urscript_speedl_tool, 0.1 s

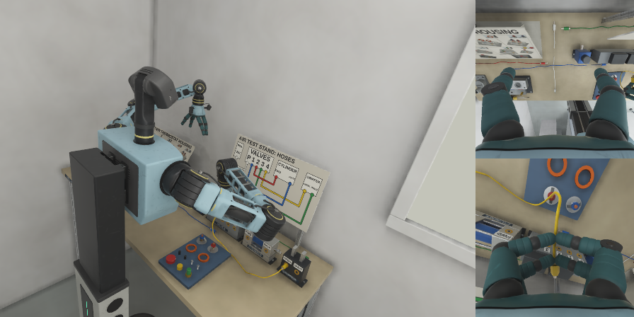R 29 683 987, 1 100 1, -95 0 30, 0, tips 19 -6 110, 19 8 110, -19 7 110, -19 -7 110. L -155 449 1359, 0 100 0, 74 0 -67, 112, tips 19 66 131, 19 -66 131, -19 -88 119, -19 87 120. Base. Camera 856, 6 39 92, 99 -15 0

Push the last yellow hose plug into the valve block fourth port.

speedl(in_tool([0.016, -0.055, 0.091, 0.01, -0.04, 0.57]), a=5) # right
rq_move(255) # right
set_thumb([0.000, 0.000, 0.000]) # right
set_index([0.000, 0.000, 0.000]) # right
set_middle([0.000, 0.000, 0.000]) # right
set_ring([0.000, 0.000, 0.000]) # right
speedl(in_tool([-0.001, 0.003, -0.001, 0.00, 0.00, 0.00]), a=5) # left
rq_move(0) # left
set_thumb([0.000, 0.000, 0.000]) # left
set_index([0.000, 0.000, 0.000]) # left
set_middle([0.000, 0.000, 0.000]) # left
set_ring([0.000, 0.000, 0.000]) # left
set_base([0.000, 0.000, 0.00])
